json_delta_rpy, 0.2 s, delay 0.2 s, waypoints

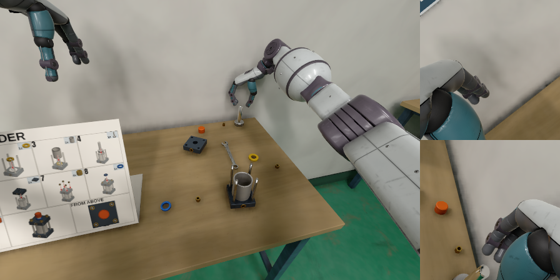R 1008 -233 976, -1 0 -100, 50 87 0, 40, tips 21 28 153, 34 88 155, 9 88 154. L 741 306 1233, 0 0 -100, -100 0 0, 119, tips 21 14 152, 30 -130 154, 6 -130 154. Base. Camera 234 -8 1363, 79 -7 -61, -9 -100 0

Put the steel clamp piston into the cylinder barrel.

{"right": {"position": {"x": -0.3, "y": 1.0, "z": -10.7}, "rotation": {"roll": 0.0, "pitch": -0.1, "yaw": 0.0}, "grip": 0.32, "thumb": {"thumb_x": 0.0, "thumb_y": 2.0, "thumb_z": 0.5}, "index": {"index_x": 0.0, "index_y": -1.0, "index_z": 0.0}, "middle": {"middle_x": 0.0, "middle_y": 0.3, "middle_z": 0.5}}, "left": {"position": {"x": -0.2, "y": 0.0, "z": 0.1}, "rotation": {"roll": 0.1, "pitch": 0.0, "yaw": 0.0}}, "base": {"forward": -0.7, "left": -0.4, "turn_left": 0.0}}
